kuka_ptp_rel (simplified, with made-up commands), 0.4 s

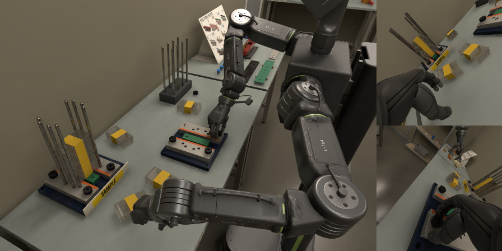R joints 104 7 -119 122 51 -37 63, 319 116 52, 0 -3 -100, 27 96 -3, 39, tips 12 13 105, 20 65 105, 5 65 106, -8 34 56, -18 33 50. L joints 108 115 -106 96 102 -60 -34, 338 587 102, 0 0 -100, -98 20 0, 43, tips 13 -11 104, 20 -67 105, 5 -67 105, -8 -34 55, -18 -32 50. Torso joints 716. Base. Camera 103 882 691, 33 -72 -61, -91 -42 1

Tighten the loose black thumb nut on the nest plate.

R: PTP_REL {A1 -5.23, A2 2.60, A3 3.91, A4 -7.39, A5 41.43, A6 0.58, A7 -61.60}
R: GRIP(38.4)
L: PTP_REL {A1 -0.06, A2 0.01, A3 0.06, A4 0.22, A5 -0.15, A6 0.04, A7 0.23}
L: GRIP(42.7)
